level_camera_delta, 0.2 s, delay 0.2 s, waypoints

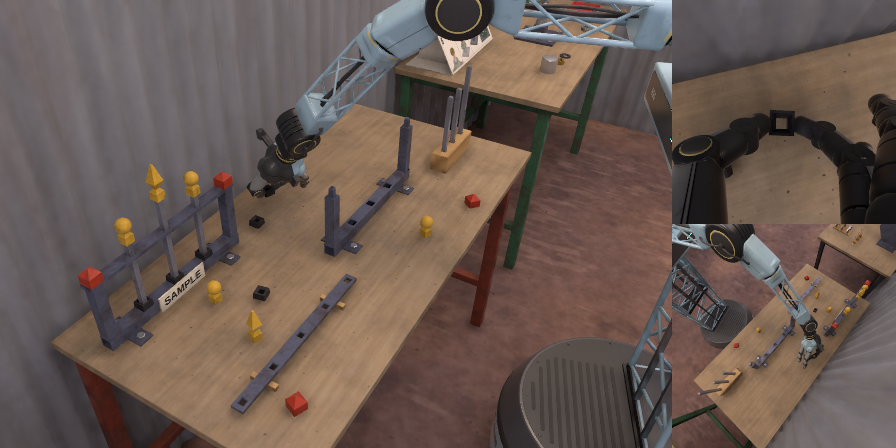R -173 908 1322, -33 84 42, 76 -3 65, 22, tips 0 -26 175, 30 96 176, 0 19 177, -30 96 176. Base. Camera 964, 0 61 79, 100 0 0

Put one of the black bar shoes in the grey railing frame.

R516493502500500501485t500510497i500498501m500486495r500498501 B499500500
